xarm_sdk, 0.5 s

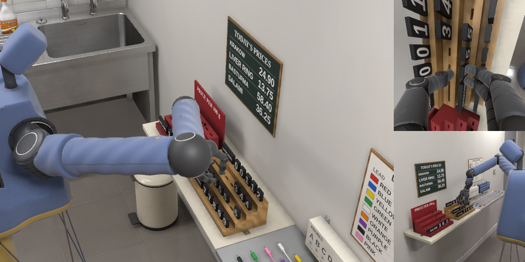R 693 -297 118, 41 -3 -91, -91 8 -42, 22, tips 0 -23 177, 15 21 178, -15 22 178. Base. Camera -110 -1680 1449, 38 72 -58, 89 -46 1
arm.set_servo_cartesian([692.7, -297.2, 118.2, -155.4, 0.1, -94.9])
arm.set_gripper_position(124)
arm.move_thumb(0.0, -23.2, 176.6)
arm.move_index(15.2, 21.4, 178.0)
arm.move_middle(-15.2, 21.6, 178.3)
base.move(0.0, 0.0, 0.0)

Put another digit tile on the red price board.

arm.set_servo_cartesian([692.4, -297.3, 93.1, -155.3, 0.1, -94.9])
arm.move_thumb(0.0, -23.9, 176.5)
arm.move_index(15.2, 21.8, 178.1)
arm.move_middle(-15.2, 21.5, 178.4)
base.move(-0.1, 0.2, 0.0)
